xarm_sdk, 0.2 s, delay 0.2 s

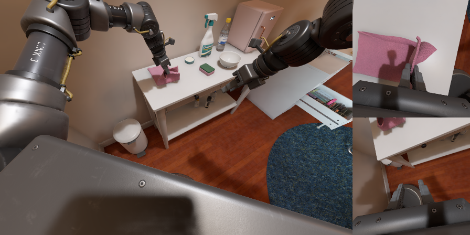R 508 -84 1001, 15 43 -89, 67 -70 -22, 35. L 694 237 892, 25 -17 -95, -74 -67 -8, 7. Camera 118 19 1322, 53 15 -83, 27 -96 0
right.set_servo_cartesian([507.7, -84.0, 1000.6, -165.8, -23.5, 38.0])
right.set_gripper_position(269)
left.set_servo_cartesian([694.0, 237.3, 891.9, -175.4, -17.2, -48.9])
left.set_gripper_position(55)

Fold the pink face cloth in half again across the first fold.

right.set_servo_cartesian([507.8, -83.8, 1000.5, -165.8, -23.5, 38.0])
left.set_servo_cartesian([749.4, 286.4, 874.1, -167.0, -17.9, -51.5])
left.set_gripper_position(39)
